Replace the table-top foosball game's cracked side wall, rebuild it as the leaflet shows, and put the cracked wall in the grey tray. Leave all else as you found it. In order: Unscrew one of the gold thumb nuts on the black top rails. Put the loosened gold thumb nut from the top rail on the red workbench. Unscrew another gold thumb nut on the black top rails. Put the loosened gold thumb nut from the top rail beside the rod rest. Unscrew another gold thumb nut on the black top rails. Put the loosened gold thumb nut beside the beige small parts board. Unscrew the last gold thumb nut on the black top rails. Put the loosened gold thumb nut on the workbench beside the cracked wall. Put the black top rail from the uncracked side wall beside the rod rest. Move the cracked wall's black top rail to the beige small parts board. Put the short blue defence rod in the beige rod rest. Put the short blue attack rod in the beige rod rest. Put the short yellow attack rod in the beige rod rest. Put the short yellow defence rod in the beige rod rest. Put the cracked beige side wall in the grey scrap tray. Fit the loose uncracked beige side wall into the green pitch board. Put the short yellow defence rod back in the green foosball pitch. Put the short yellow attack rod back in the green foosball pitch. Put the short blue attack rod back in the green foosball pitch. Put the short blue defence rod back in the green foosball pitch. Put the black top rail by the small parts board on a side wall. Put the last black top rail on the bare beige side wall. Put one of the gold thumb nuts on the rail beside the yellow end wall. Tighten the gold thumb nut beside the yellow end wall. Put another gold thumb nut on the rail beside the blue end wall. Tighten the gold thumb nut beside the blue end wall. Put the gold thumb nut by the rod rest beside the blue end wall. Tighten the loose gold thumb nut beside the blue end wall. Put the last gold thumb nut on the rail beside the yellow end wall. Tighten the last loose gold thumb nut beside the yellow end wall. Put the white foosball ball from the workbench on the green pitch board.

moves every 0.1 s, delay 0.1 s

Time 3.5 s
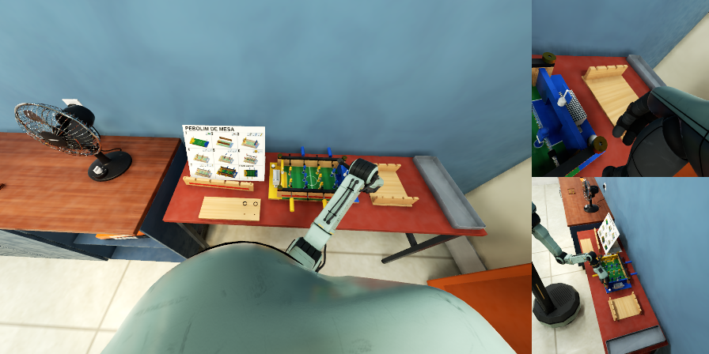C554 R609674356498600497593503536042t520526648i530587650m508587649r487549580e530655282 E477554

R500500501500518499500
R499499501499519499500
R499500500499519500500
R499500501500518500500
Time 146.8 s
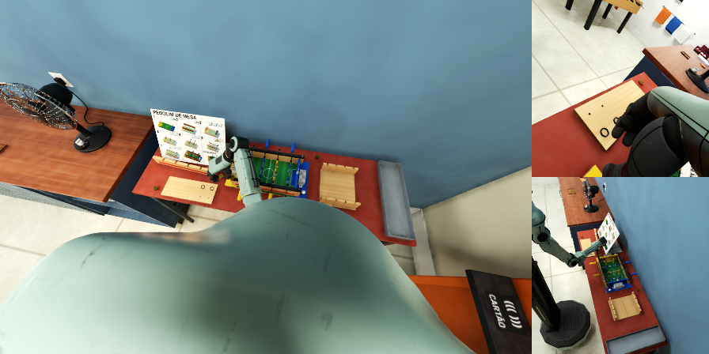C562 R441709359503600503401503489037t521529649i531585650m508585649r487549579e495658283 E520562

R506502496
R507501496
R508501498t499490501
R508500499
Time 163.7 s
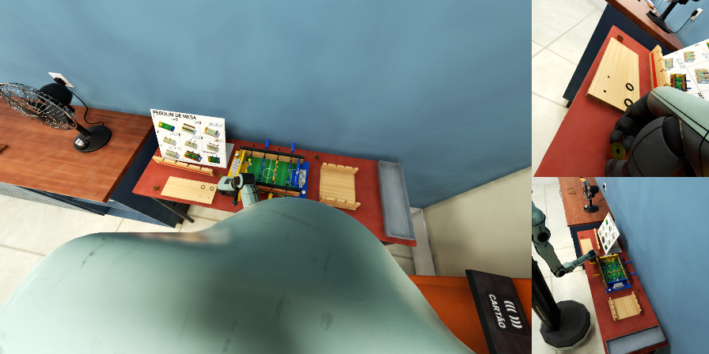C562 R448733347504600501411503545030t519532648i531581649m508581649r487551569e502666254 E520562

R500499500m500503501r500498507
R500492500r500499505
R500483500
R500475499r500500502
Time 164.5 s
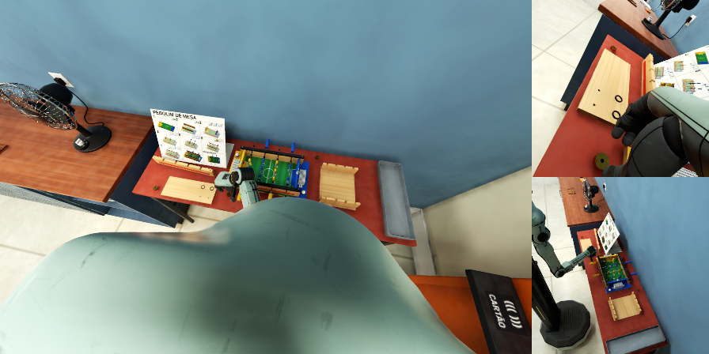C562 R448715348504600502411503545040t519527649i531585650m508586650r487548579e502666254 E520562

R516464516499505500500t501507499i500495499m500497499r500500499
R518477519499510500500t500502500i500499500m500497500r500500501
R517489518500515500500
R520496520500517500500i500501500r500500501
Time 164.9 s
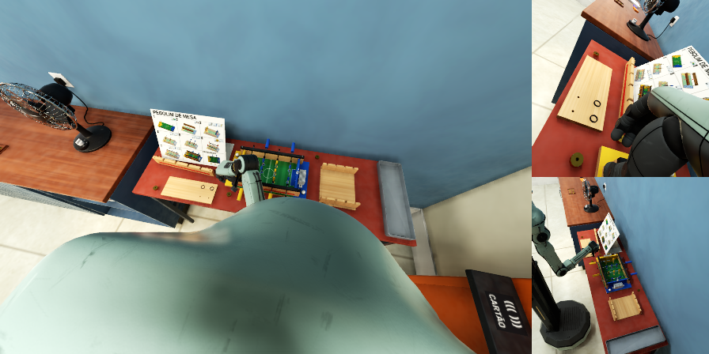C562 R454702353504600501415502552031t520532648i531581650m508583649r487548579e502665258 E520562

R524498524500518499500
R527499527500518499500
R528500529500518500500
R529501529500518500500
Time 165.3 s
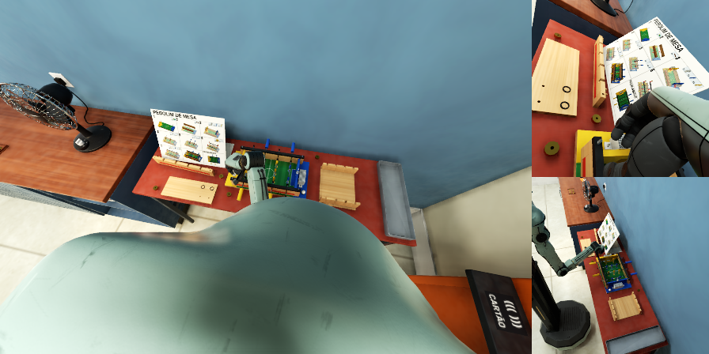C562 R465701364504600500432503573032t520531649i531582650m508582650r487548580e503665260 E520562

R530500529501518499500
R530500528501518499500
R529500528501518499500
R528499529501517499500
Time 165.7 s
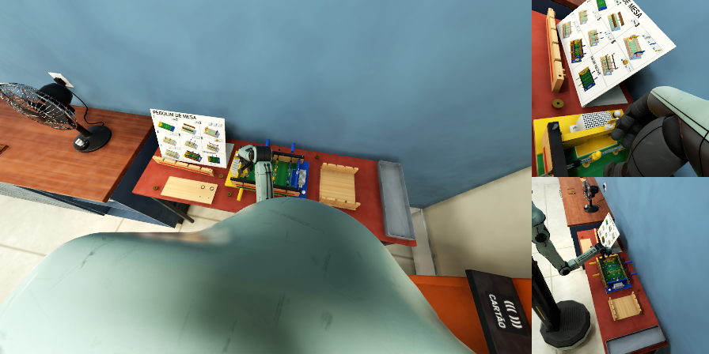C562 R481701378503600498457503590032t519531649i531582650m508582650r487548580e504664268 E520562

R527500529500518500500
R527499529501518500500
R528499528501518499500
R528499526501518499500
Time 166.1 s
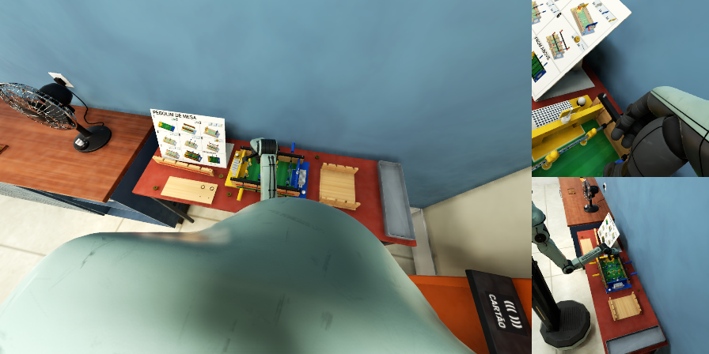C562 R494701390502600497483503599032t519531649i531582650m508582650r487548580e505661276 E520562

R527500525500518499500
R523500522500518499500
R519501520501517499500
R518504520501513499500
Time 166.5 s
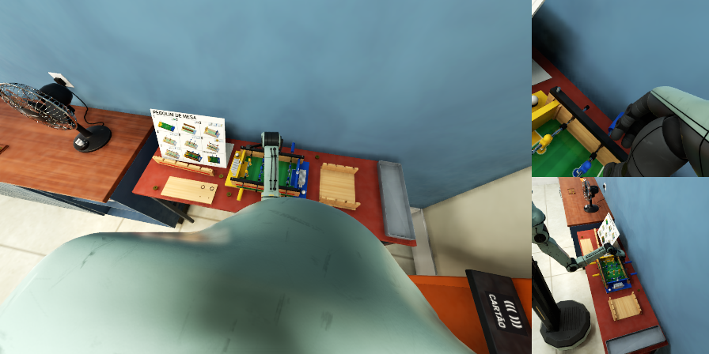C562 R505701400502600496511504599032t519531649i531582650m508582650r487548580e505658284 E520562

R518507520501509499500
R513513513
R505517505
R501513501
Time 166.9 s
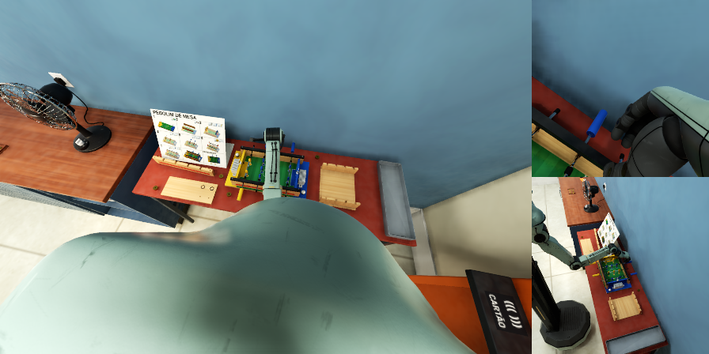C562 R512704406502600496522503598032t519531649i531582650m508582650r487548580e506656288 E520562

hold
hold
R499500499500500500500
hold
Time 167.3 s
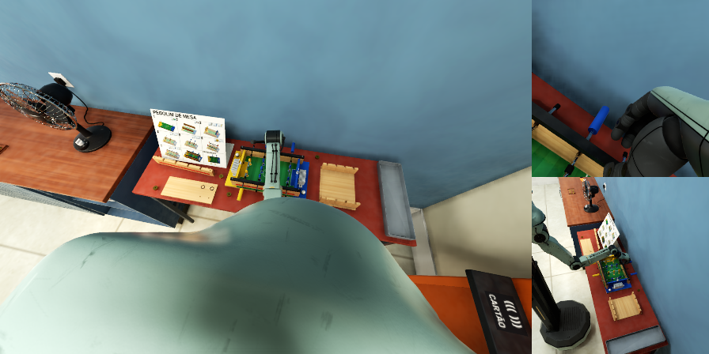C562 R512707407502600497522503598032t519531649i531582650m508582650r487548580e506656288 E520562

R500505499
R500510499
R500514499
R500514500
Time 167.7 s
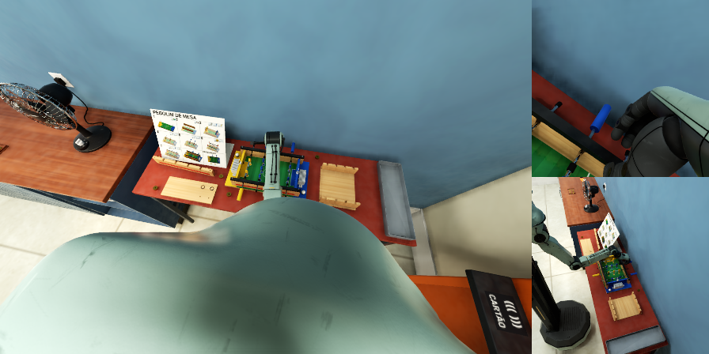C562 R512710406502600497522503598032t519531649i531582650m508582650r487548580e506657288 E520562

R500511500
R500508500
R500504500
hold
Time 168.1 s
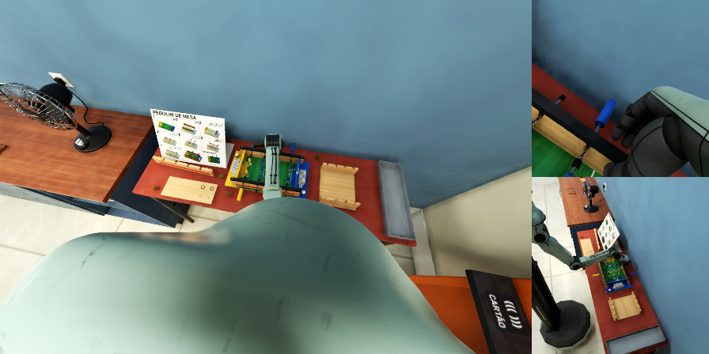C562 R512715406502600497522503598032t519531649i531582650m508582650r487548580e506656288 E520562

hold
Rt500504500i500497500m500496500
Rt500506500i500495500m500495500
Rm500495500
Rt500505500i500495500m500495500
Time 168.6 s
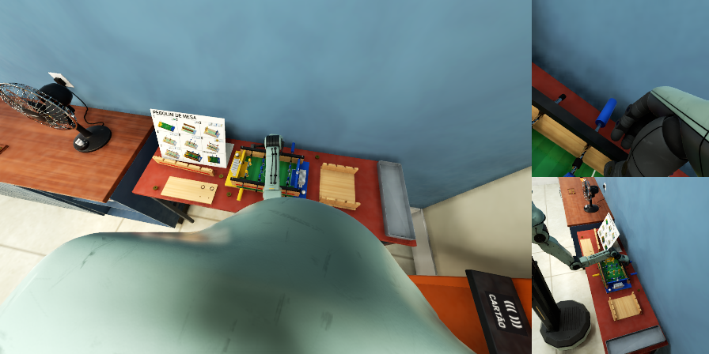C562 R512715406502600497522503598026t520534649i531579650m508579650r487548580e506656288 E520562

Rt500505500i500495500m500495500
Rt500505500i500495500m500495500
Rt500505500i500495500m500494500
Rt500500499i500495500m500494500
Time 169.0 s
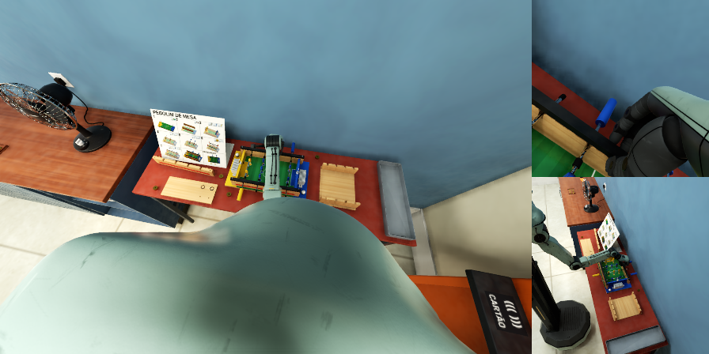C562 R512715406502600497522503598014t520539649i531573650m508572650r487548580e506657288 E520562

Rt500502499i500499500m500499499
Rt501511497i499497499m500496498r500500498
Rt502521494i499494497m499494496r500500496
Rt502525492i498491496m499490495
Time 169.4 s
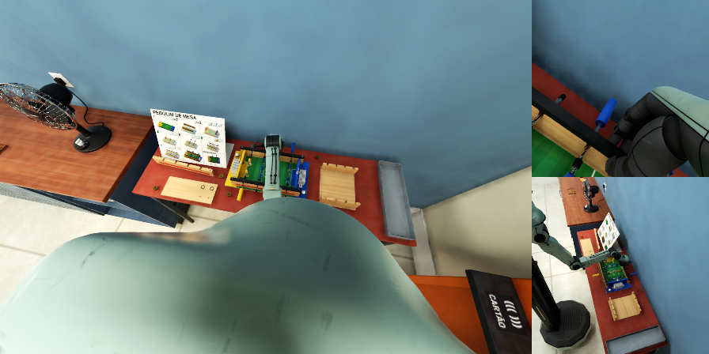C562 R512715406502600497522503598013t520539649i531571650m508571650r487548580e506657288 E520562

Rt502522492i498490496r500500496
R500498500t502522492m499489495r500500497
R500495501r500500497
R500491501r500500497
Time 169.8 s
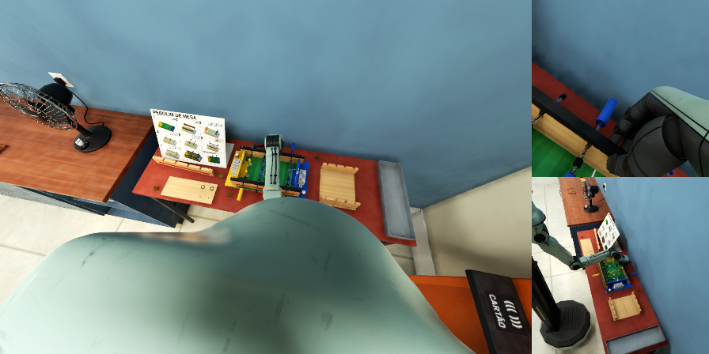C562 R512715406502600497522503598010t519542649i530571650m508571650r487548574e506657288 E520562

R500490501
R500492500r500501497
hold
Rr500501497
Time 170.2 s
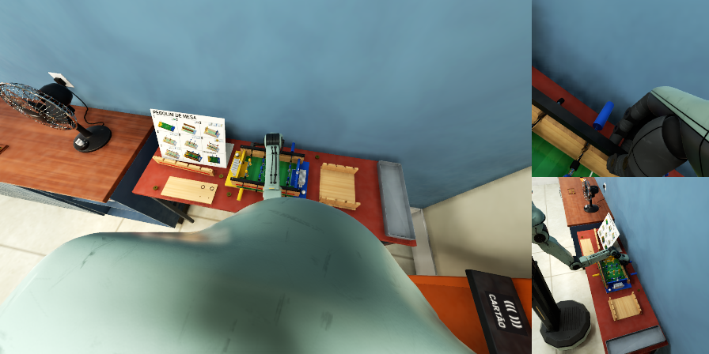C562 R512711406502600497522503598010t519542649i530571650m507571650r487549571e506657288 E520562

hold
Rr500501498
R500496501
R500491500
R500488500r500502499
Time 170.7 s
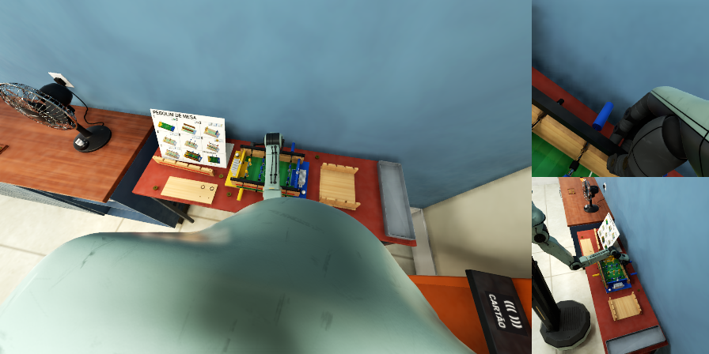C562 R512710406502600497522503598010t519542649i530571650m507571650r487550568e506657288 E520562

R500488500
R500491501
R500496500
R500499500
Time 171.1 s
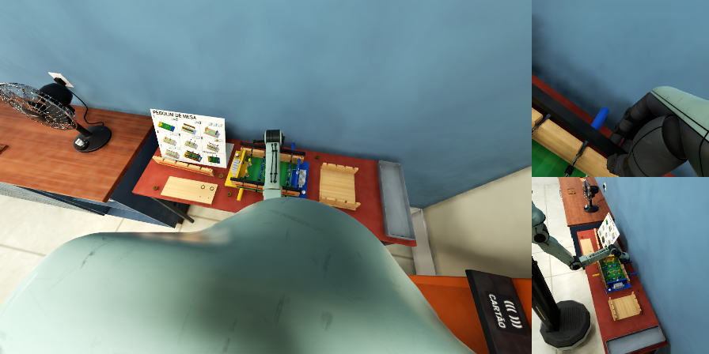C562 R512706407502600497522503598010t519542649i530571650m507571650r487552567e506656288 E520562

hold
hold
R501490498
R505480494
R514476483
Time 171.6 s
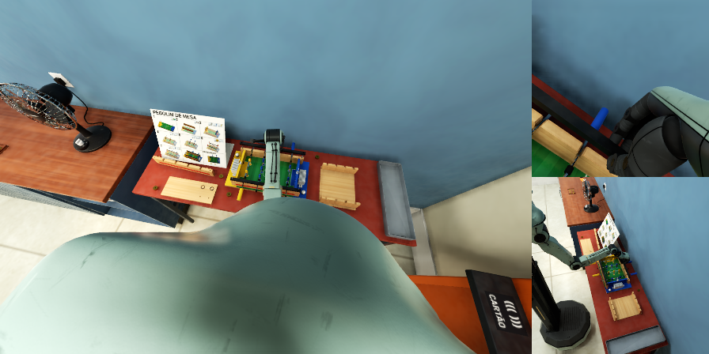C562 R512703406502600497522503598010t519542649i530571650m507571650r487552567e506657287 E520562

R522480472
R528487464500501500500
R531495461
R532499460499501500500
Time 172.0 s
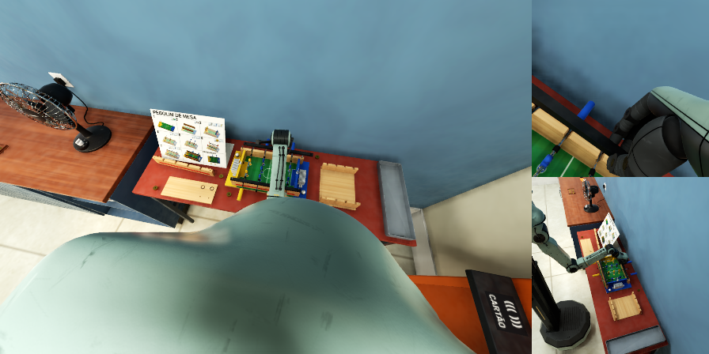C562 R522695393502600498522502597010t519542649i530571650m507571650r487552567e509661276 E520562

R533501459
R534501459499501500500
R534501461
R534501462
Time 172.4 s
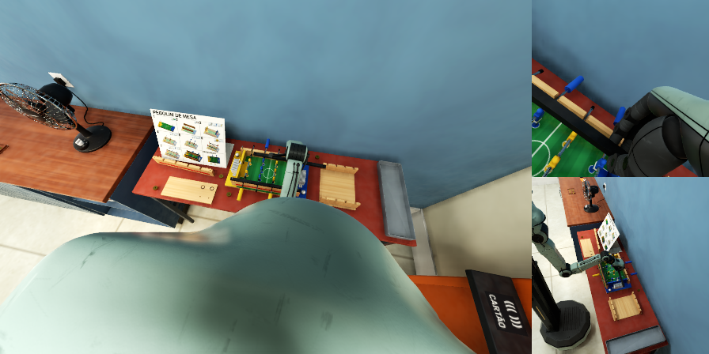C562 R537695375502600497524502597010t519542649i530571650m507571650r487552567e511665262 E520562

R534501461499501500500
R534501460
R533501460
R532500460
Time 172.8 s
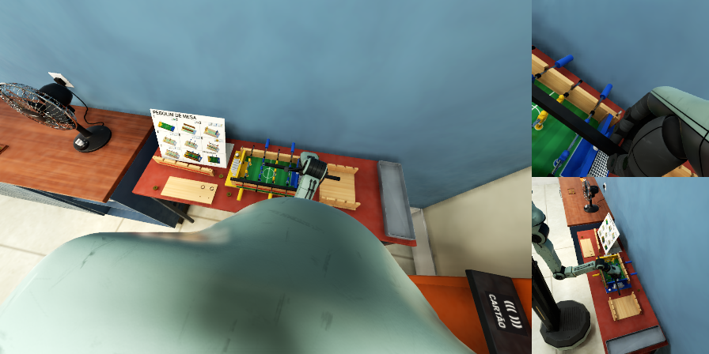C562 R552696358502600497525502597010t519542649i530571650m507571650r487552567e509666252 E520562

R531499459499501500500
R532499459t501521493
R533500460499501499500
R534501461
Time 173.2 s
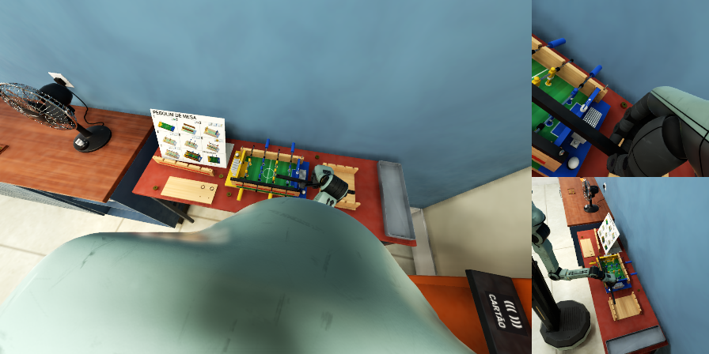C562 R566695340502600498525502597010t519542649i530571650m507571650r487552567e507666246 E520562

R534501460499501500500
R534504460
R533511462499501500500
R526525470
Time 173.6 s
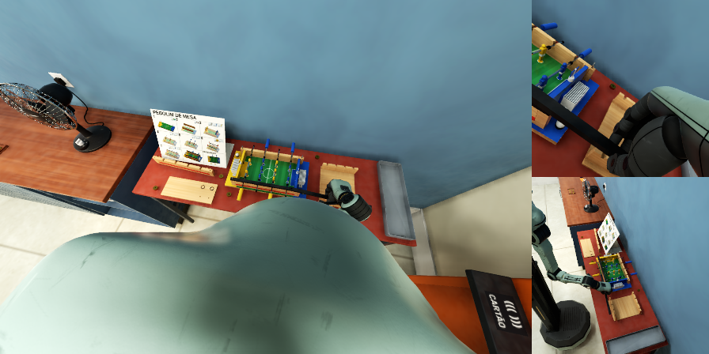C562 R581697322501600498526502596010t519542649i530571650m507571650r487552567e507666246 E520562

R519538478
R509546488
R502549496
R500547500
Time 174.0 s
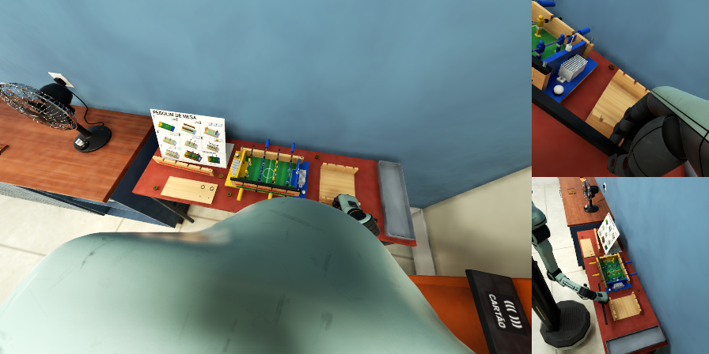C562 R588714314501600497527503596010t519542649i530571650m507571650r487552567e506666245 E520562

R500541501
R500531501
R500522500
R499513501
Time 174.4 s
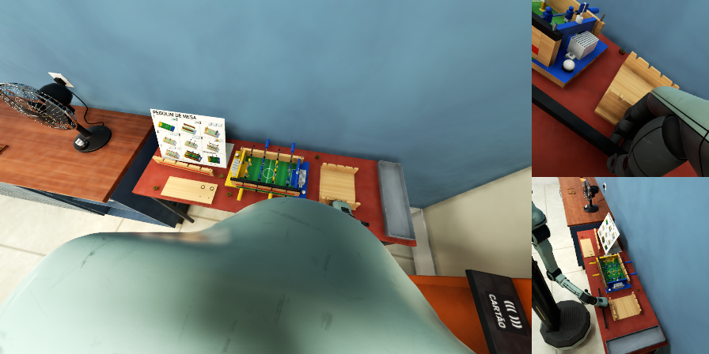C562 R588730314501600497527503596010t519542649i530571650m507571650r487552567e506666245 E520562

R499507501
R499505500
R500504500t501516495i499492498m500492497
Rt500505498i500497499m500497499
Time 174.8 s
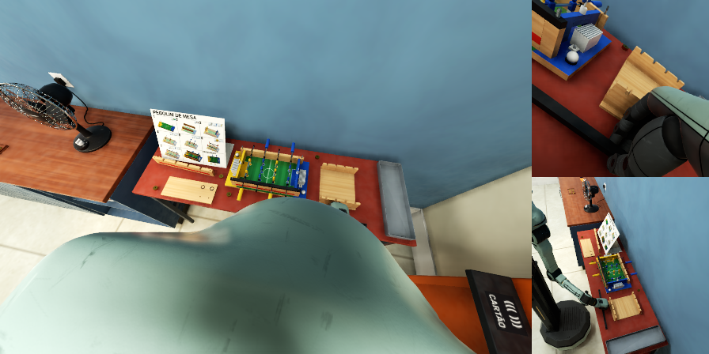C562 R588733314501600497527503596010t519542649i530571650m507571650r487552567e506666245 E520562

Rt500499500i500501500m500501500
hold
R500503500t500499500i500501500m500501500
Rt500499500m500501500
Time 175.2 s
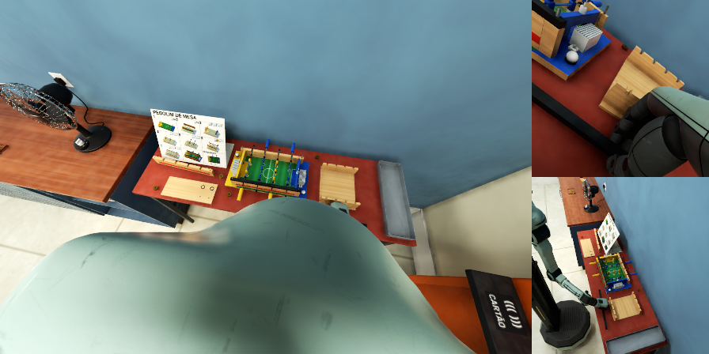C562 R588733315502600497527503596013t520540648i530573650m507573650r487552567e506666245 E520562

Rt499496500i500502500m500503500
Rt499491500i500507499m500507499r500498504
Rt500487500i500512499m500511499r500497507
Rt500486501i500512500m501510500r500497509
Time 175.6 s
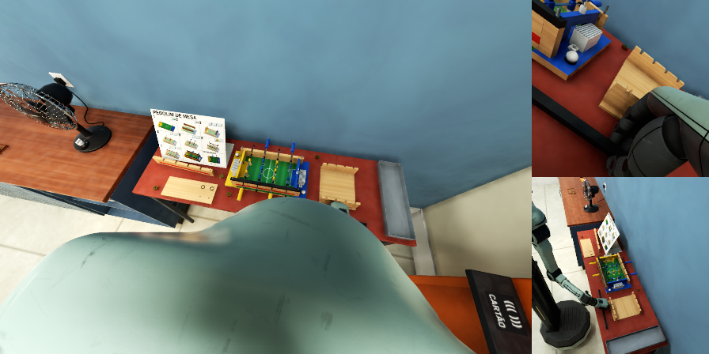C562 R588733315502600497527503596017t519539648i530575650m507575650r487551568e507666245 E520562

Rt500487501i500505501m501504501r500499507
R499496499t500490501i500498501m500499501r500500505
R500488500t500502500i500499500m500499500r500500503
R501477501t501517498i500496499m500495498r500500499
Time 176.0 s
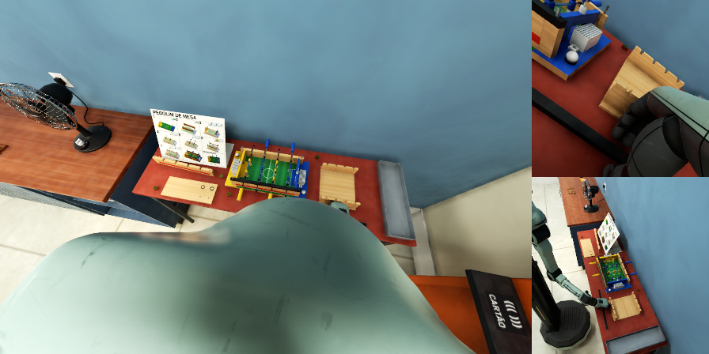C562 R588732314502600497527503596039t519525648i530584650m508583650r487549578e506666245 E520562

R499470501t502526495i499494498m500492497r500500496
R498461500t500498501i500499501m500500501r500500501
R498454501t499490502i501501501
R492454506
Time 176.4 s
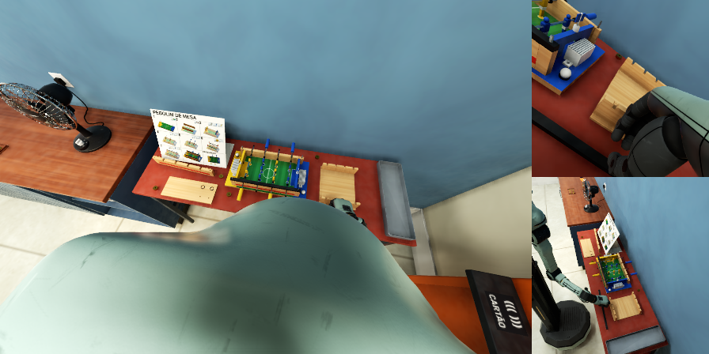C562 R588717315502600497527502596021t520540647i530581650m508579649r487549577e505666245 E520562

R483458514
R472472523r500500501
R463486530499499500500
R458495531
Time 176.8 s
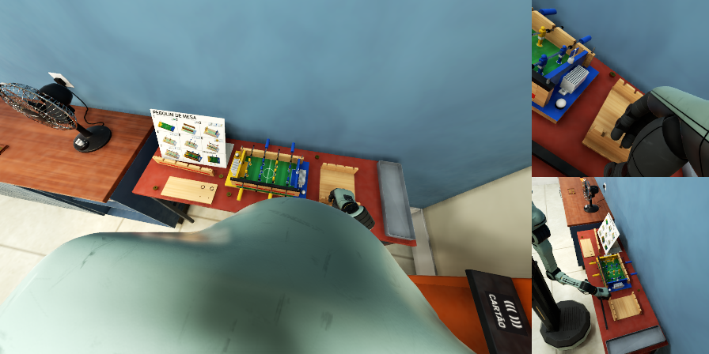C562 R578702322502600496527503596032t519531649i531582650m508582650r487549580e503666243 E520562

R458498530501499501500
R458500529501499501500
R457500528
R456500526501499500500
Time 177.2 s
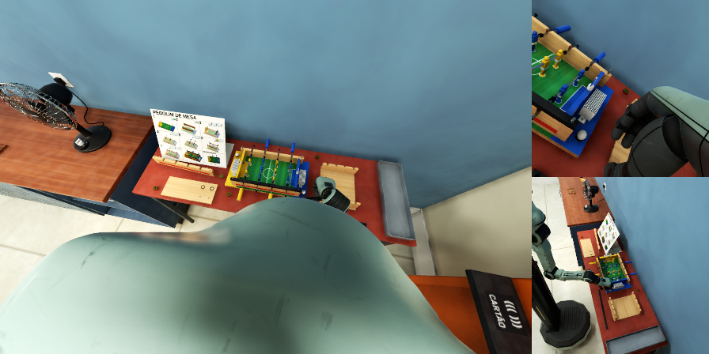C562 R560701335503600496526504596032t519531649i531582650m508582650r487549580e501666240 E520562

R455501523501498501500
R454500521
R452500520
R452500517501499500500
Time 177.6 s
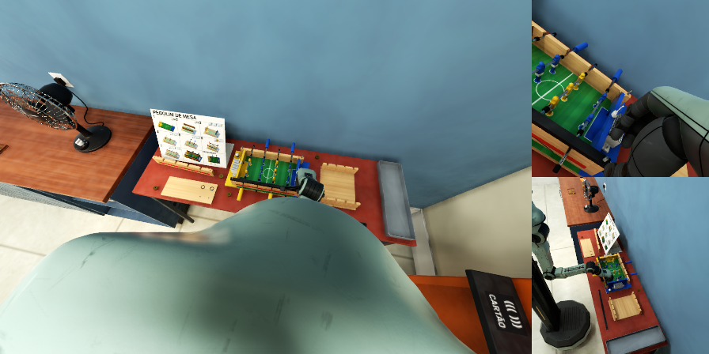C562 R540701345502600496524504597032t519531649i531582650m508582650r487549580e502666237 E520562

R452501513
R451501510501499501500
R449501508
R451503507500498501500
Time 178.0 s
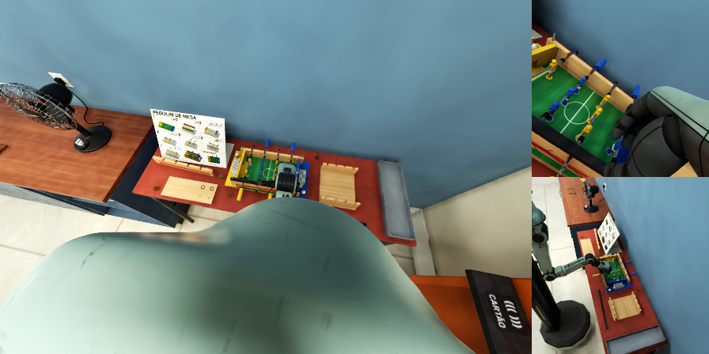C562 R518701351503600496524503597032t519531649i531582650m508582650r487549580e504666236 E520562

R456508507
R471514505
R488518502
R498513500
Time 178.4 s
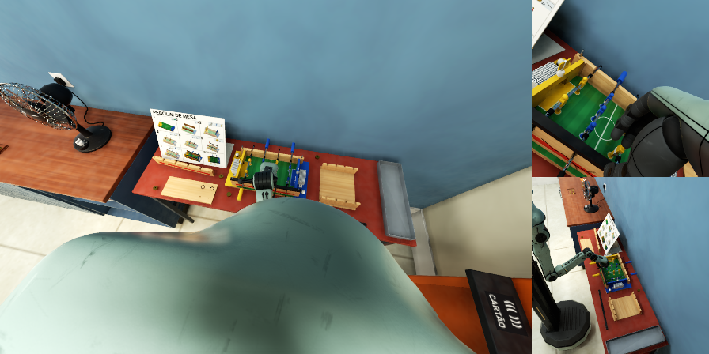C562 R502705353503600496522503597032t519531649i531582650m508582650r487549580e506666237 E520562

R500505499
hold
hold
R502505501
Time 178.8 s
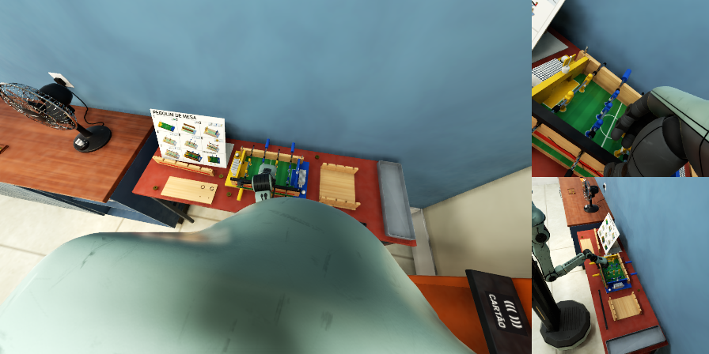C562 R501708353502600496522503597032t519531649i531582650m508582650r487549580e506666237 E520562

R503510501
R502512500
R501512499
R500511500
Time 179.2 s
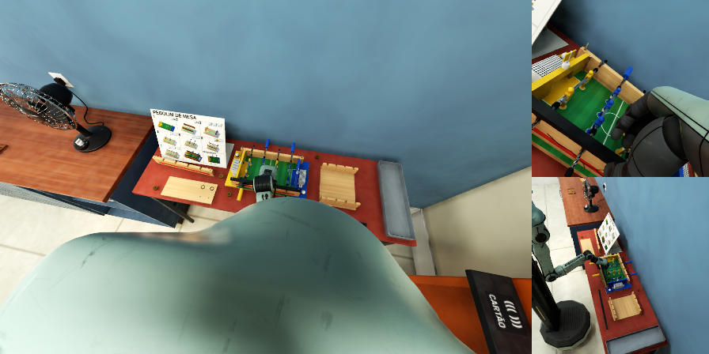C562 R502712353502600496522503598032t519531649i531582650m508582650r487549580e506666236 E520562

R500508500
R500504500
R500501500
hold
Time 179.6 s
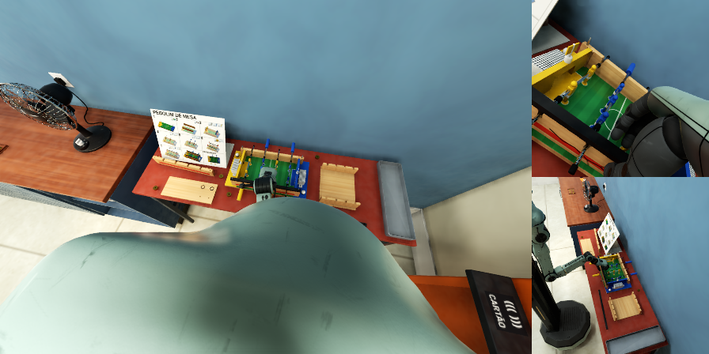C562 R502715353502600496522503598032t519531649i531582650m508582650r487549580e506666236 E520562

Rt500502500i500498500m500497500
Rt500505500i500495500m500494500
hold
Rt500505500i500495500m500494500
Rt500504500i500495500m500494500
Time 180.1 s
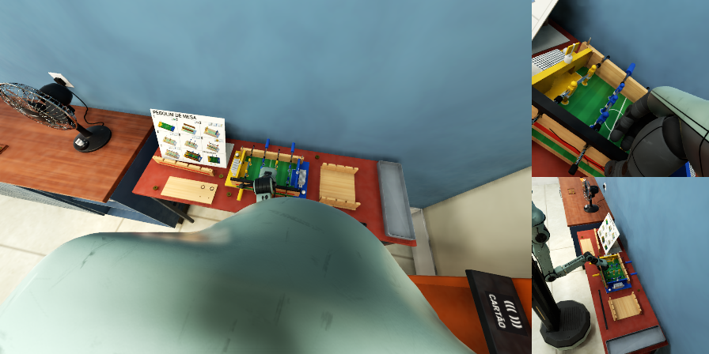C562 R502715353502600496522503598024t519534649i531578650m508577650r487549580e506666236 E520562

Rt500504500i500495500m500494500
Rt500504500i500494500m500494499
Rt500501500i500494500m500497499
Rt500499500i500494500m500499499
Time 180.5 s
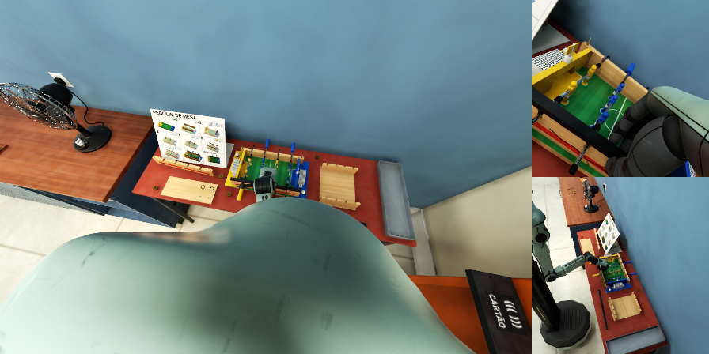C562 R502715353502600496522503598014t519538649i531571650m508571651r487549580e506666236 E520562

Rt500505499i499498499m500497499
Rt501515496i498496498m500494498r500500497
Rt502523493i498492496m499490496r500500496
Rt503523492i498490496m499490495
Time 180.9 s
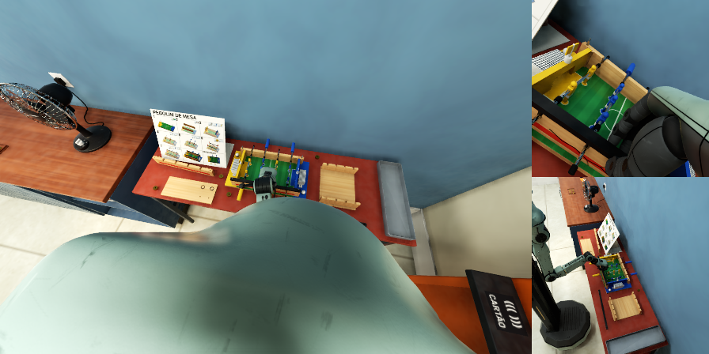C562 R502715353502600496522503598012t519539649i531570650m508570650r487549578e506666236 E520562

Ri498489496m499489495r500500496
R500497500
R500493499r500500497
R500490499t502521493r500501497
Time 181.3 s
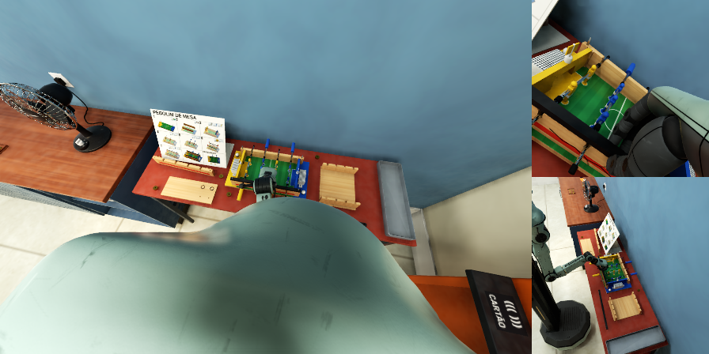C562 R502715353502600496522503598010t519540648i530570650m508570650r487549574e506666236 E520562

R500491500
R500495500r500501497
R500498500
Rr500501497
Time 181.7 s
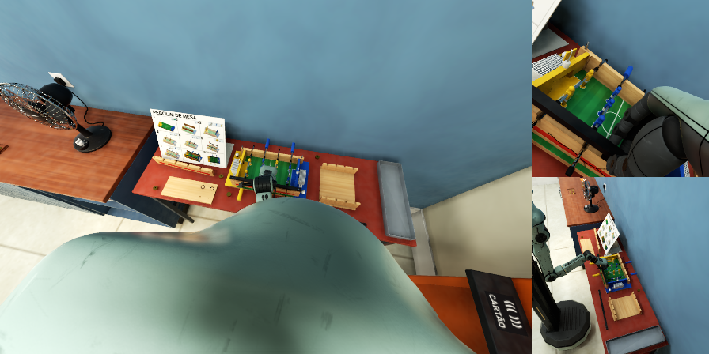C562 R502711353502600496522503598010t519540648i530570650m508570650r487550570e506666236 E520562

hold
hold
R500499500500500499500r500501499
R499498500500500498500
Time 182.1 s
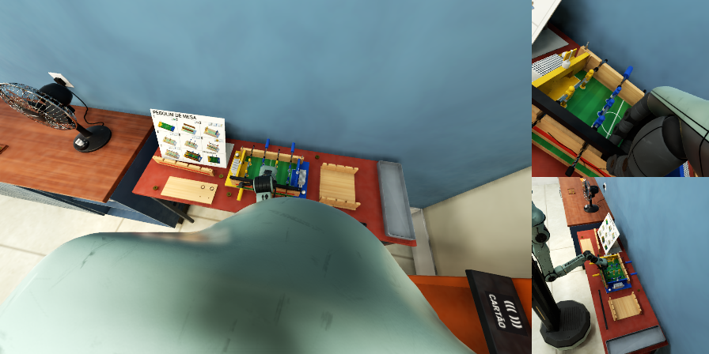C562 R502711353502600496522503598010t519540648i530570650m508570650r487551568e506666236 E520562

R499495500500500498500
R500493500
R500492500
R501492500
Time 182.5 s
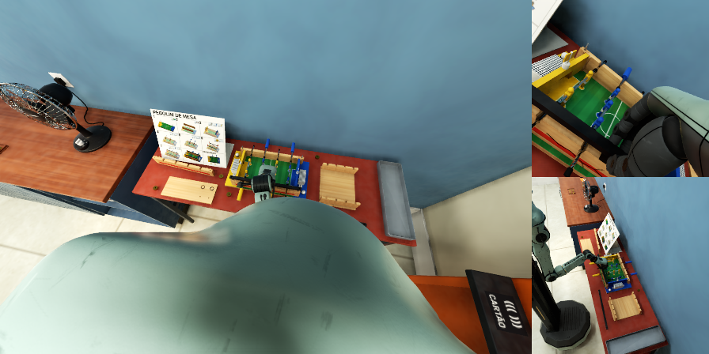C562 R502709353505600496522503598010t519540648i530570650m508570650r487552568e506666236 E520562

R501495500
R500498500
hold
hold
